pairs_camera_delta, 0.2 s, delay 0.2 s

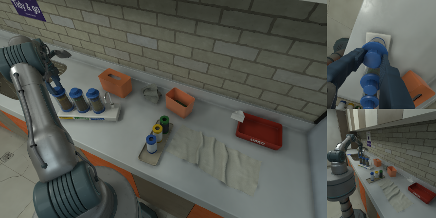R -608 -128 1010, -1 65 76, 20 -74 64, 41. Base. Camera 901, 1 -65 -76

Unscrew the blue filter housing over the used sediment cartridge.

position x=-6 y=+0 z=+0 rotation rx=+0.1 ry=-10.7 rz=-12.7 grip=-9 | base forward=+0 left=+0 turn_left=+0.0
